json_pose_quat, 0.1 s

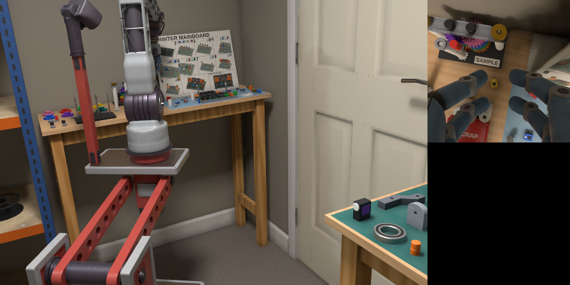R 752 118 999, 25 28 -93, 72 -70 -1, 23, tips 18 -20 147, 18 19 147, -18 19 147, -18 -19 147. Base. Camera -1076 -506 1272, 93 17 -32, 16 -98 -6
{"arm": {"position": [0.752, 0.118, 0.999], "rotation": [0.081, -0.905, -0.381, -0.174], "gripper": 0.023, "thumb": [0.018, -0.020, 0.147], "index": [0.018, 0.019, 0.147], "middle": [-0.018, 0.019, 0.147], "ring": [-0.018, -0.019, 0.147]}, "base": [0.000, 0.000, 0.000]}

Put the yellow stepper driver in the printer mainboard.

{"arm": {"position": [0.751, 0.144, 0.954], "rotation": [0.091, -0.883, -0.423, -0.180]}}
